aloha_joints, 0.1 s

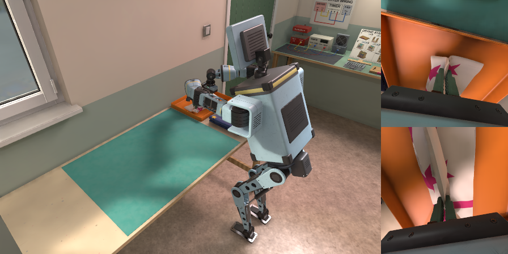R joints 105 27 -86 66 -100 83 -51, 628 -208 44, 3 0 -100, 100 -1 3, 6. L joints 111 -7 -105 36 105 -70 -49, 632 -39 41, 3 -17 -98, 100 -1 3, 6. Torso joints 414. Base. Camera -523 1248 1091, 56 -59 -58, -74 -68 -2
[1.930, -0.127, -1.829, 0.628, 1.833, -1.214, -0.861, 0.05, 1.824, 0.473, -1.507, 1.152, -1.744, 1.455, -0.882, 0.05, 0.414, 0.000, 0.000, 0.000]

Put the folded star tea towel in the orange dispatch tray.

[1.923, -0.142, -1.824, 0.584, 1.827, -1.211, -0.888, 0.03, 1.823, 0.454, -1.507, 1.114, -1.749, 1.445, -0.900, 0.04, 0.414, 0.000, 0.000, 0.000]
